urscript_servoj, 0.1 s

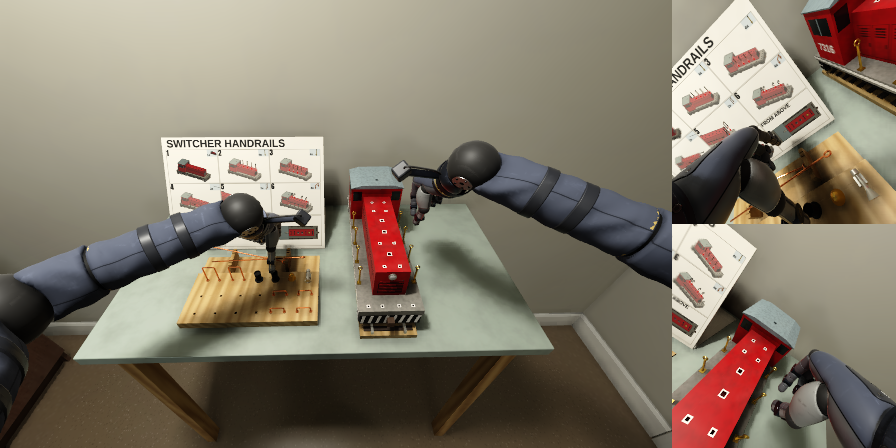R joints 81 46 -77 100 -126 72 -123, 625 -192 974, 5 5 -100, 100 0 5, 4, tips 15 32 125, 16 60 125, 6 43 74, -10 40 66, -21 39 59. L joints 71 36 -78 96 42 -73 63, 620 136 875, 0 0 -100, -100 0 0, 71, tips 15 12 123, 15 -105 124, 6 -43 75, -10 -40 66, -21 -39 60. Torso joints 654. Base. Camera 135 -2 1374, 76 -2 -65, -2 -100 0
servoj([1.4214, 0.8091, -1.3453, 1.7531, -2.1944, 1.2521, -2.1448]) # right
rq_move(243) # right
set_thumb([0.015, 0.032, 0.125]) # right
set_index([0.016, 0.060, 0.125]) # right
set_middle([0.006, 0.043, 0.074]) # right
set_ring([-0.010, 0.040, 0.066]) # right
set_little([-0.021, 0.039, 0.059]) # right
servoj([1.2320, 0.6292, -1.3614, 1.6693, 0.7392, -1.2695, 1.0909]) # left
rq_move(67) # left
set_thumb([0.015, 0.012, 0.123]) # left
set_index([0.015, -0.105, 0.124]) # left
set_middle([0.006, -0.043, 0.075]) # left
set_ring([-0.010, -0.040, 0.066]) # left
set_little([-0.021, -0.039, 0.060]) # left
set_torso([0.654])
set_base([0.000, 0.000, 0.0000])

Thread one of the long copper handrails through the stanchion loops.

servoj([1.4211, 0.8099, -1.3452, 1.7529, -2.1939, 1.2512, -2.1454]) # right
set_thumb([0.015, 0.032, 0.124]) # right
set_index([0.015, 0.060, 0.125]) # right
set_middle([0.006, 0.044, 0.074]) # right
set_ring([-0.010, 0.040, 0.067]) # right
servoj([1.2353, 0.5995, -1.3784, 1.6761, 0.6816, -1.3097, 1.1321]) # left
rq_move(127) # left
set_thumb([0.015, -0.004, 0.124]) # left
set_index([0.015, -0.088, 0.125]) # left
set_ring([-0.010, -0.040, 0.067]) # left
set_little([-0.020, -0.039, 0.059]) # left
set_base([0.000, 0.000, -0.0001])
